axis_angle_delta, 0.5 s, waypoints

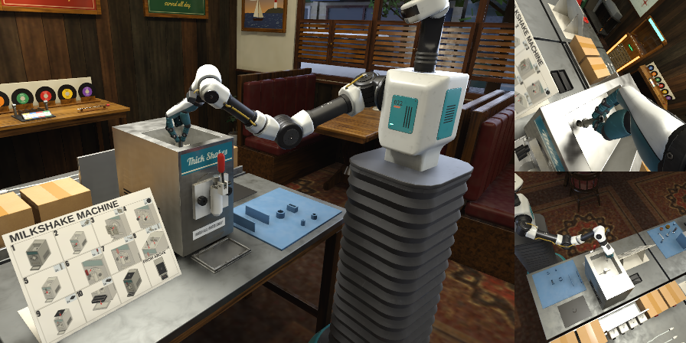R 596 -473 403, -8 -8 -99, 65 -76 1, 4, tips 15 37 124, 24 52 125, 7 58 125, -10 43 56, -22 42 51. Base. Camera 1136 622 759, -58 -73 -36, -79 61 3

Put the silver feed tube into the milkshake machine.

position: 0.3 0.1 -0.2; rotation: 0.10 -0.99 0.03 1.0; gripper: 0.0; thumb: 0.2 1.6 -0.6; index: -0.1 -0.4 -0.1; middle: -0.1 -1.1 -0.6; ring: 0.0 -0.1 0.0; little: 0.1 0.0 0.0
base: 0.0 0.0 0.0
